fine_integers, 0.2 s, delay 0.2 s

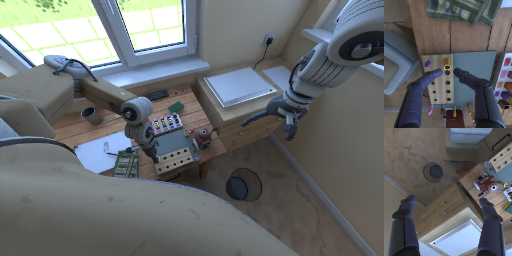R 390 -123 298, 0 0 -100, 0 100 0, 126, tips 0 -74 146, 0 74 147. L 221 272 80, 0 1 -100, 73 69 0, 21, tips 0 19 146, 0 -19 147. Base. Camera 82 27 675, 50 20 -84, 37 -93 0
39013,-12344,29777,-2,-31390,33,12610,0,-7440,14611,0,7364,14674,22075,27189,7997,-12390,-28837,-71,2112,0,1907,14604,0,-1865,14675,0,0,0

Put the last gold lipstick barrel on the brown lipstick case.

39019,-12341,29780,-3,-31402,18,12610,0,-7436,14613,0,7360,14675,22015,27159,6869,-12393,-28832,-46,2102,0,1914,14602,0,-1904,14672,0,3,4
